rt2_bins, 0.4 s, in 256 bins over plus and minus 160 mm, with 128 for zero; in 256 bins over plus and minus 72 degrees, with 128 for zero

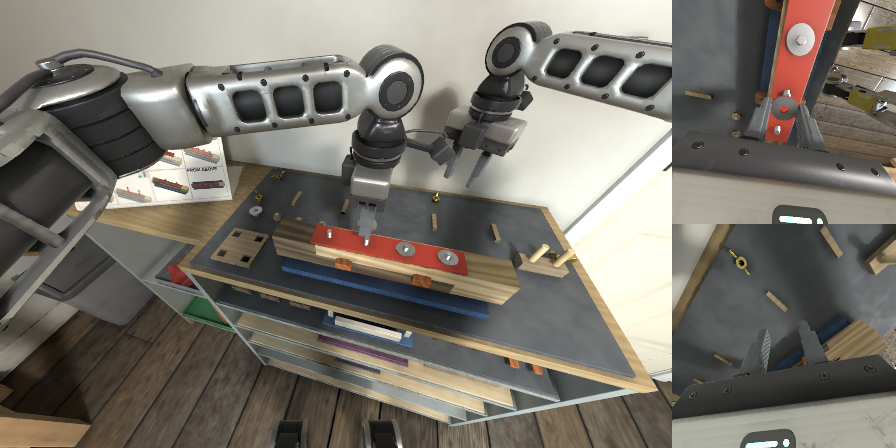R 520 -260 162, 0 0 -100, -74 -67 0, 38. L 400 -55 149, 0 1 -100, -97 26 0, 33. Base. Head 0 45. Camera 121 0 421, 71 0 -71, 0 -100 0

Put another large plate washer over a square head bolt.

0 128 128 128 128 128 128 168 126 126 114 128 128 128 202 128 128 128 128 128
